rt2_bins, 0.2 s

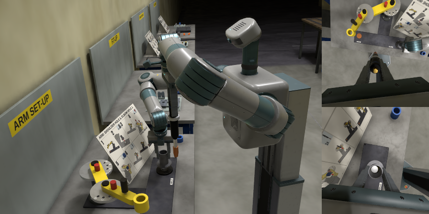R 400 -234 102, -7 -24 -97, -96 27 0, 47. L 394 66 496, 0 0 -100, 1 -100 0, 32. Base. Camera 605 1090 985, -14 -90 -41, -98 19 -7

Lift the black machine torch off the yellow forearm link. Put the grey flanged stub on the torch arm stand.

0 128 129 126 128 128 128 187 128 128 128 128 128 128 219 128 128 128
